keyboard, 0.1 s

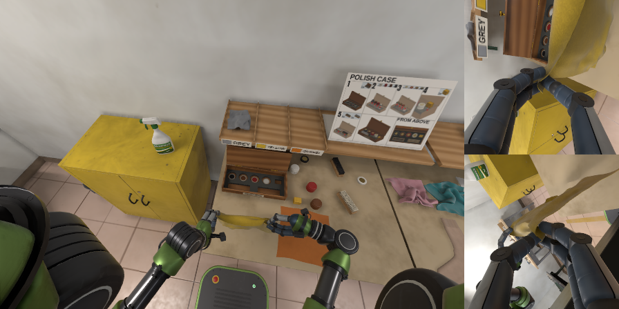R 152 733 210, -75 61 23, 46 74 -49, 0, tips 0 -5 146, 12 5 148, -12 3 147. L -67 734 244, 29 57 77, 0 80 -60, 0, tips 0 6 146, 12 -3 148, -12 -3 147. Base. Camera 1811, 0 80 60, 100 0 0

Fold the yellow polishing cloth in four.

-
